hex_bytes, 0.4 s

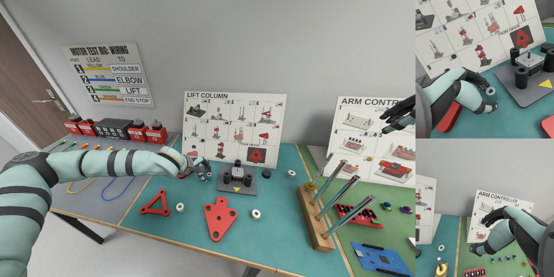R 386 171 260, -27 92 28, 71 0 70, 50, tips 13 8 104, 20 71 105, 5 71 105. L -23 435 344, 41 91 -9, -17 -2 -99, 35, tips 13 -15 104, 20 -63 105, 5 -63 106. Base. Camera 464, -3 60 80, 100 5 0

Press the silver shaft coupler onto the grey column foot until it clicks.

8008008008008008005EC8008008008008008008008008008297FA8088225CF7F8902800800800800800800800800800800800800
